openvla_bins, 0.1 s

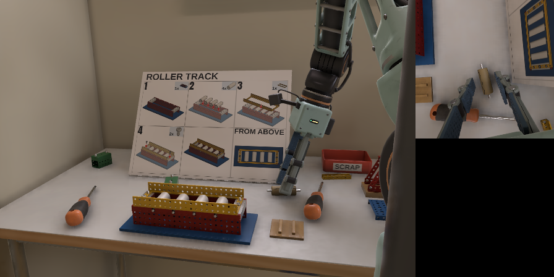R 176 94 826, -28 92 26, 6 -26 96, 45. Base. Camera 347, -3 -97 -26

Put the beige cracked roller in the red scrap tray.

128 130 129 128 128 128 83 128 128 128
